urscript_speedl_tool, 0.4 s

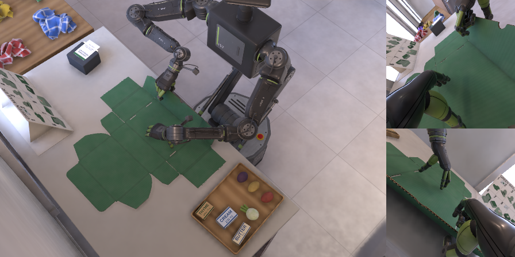R -110 1674 1141, -13 98 -16, -61 -21 -76, 29, tips 16 17 107, 16 77 107, 6 43 74, -10 40 66, -21 39 59. L -121 1695 926, -1 100 1, 75 2 -66, 96, tips 15 12 123, 21 -106 124, 4 -106 125, -13 -107 122, -28 -104 102. Base. Camera 2506, 1 87 50, 100 -1 0

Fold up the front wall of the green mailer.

speedl(in_tool([0.000, 0.000, 0.000, 0.00, 0.00, 0.00]), a=5) # right
rq_move(179) # right
set_thumb([0.000, 0.000, 0.000]) # right
set_index([0.000, 0.000, 0.000]) # right
set_middle([0.000, 0.000, 0.000]) # right
set_ring([0.000, 0.000, 0.000]) # right
set_little([0.000, 0.000, 0.000]) # right
speedl(in_tool([0.000, -0.001, 0.018, 0.00, 0.00, 0.13]), a=5) # left
rq_move(0) # left
set_thumb([0.000, 0.000, 0.000]) # left
set_index([0.000, 0.000, 0.000]) # left
set_middle([0.000, 0.000, 0.000]) # left
set_ring([0.000, 0.000, 0.000]) # left
set_little([0.000, 0.000, 0.000]) # left
set_base([0.000, 0.000, 0.000])
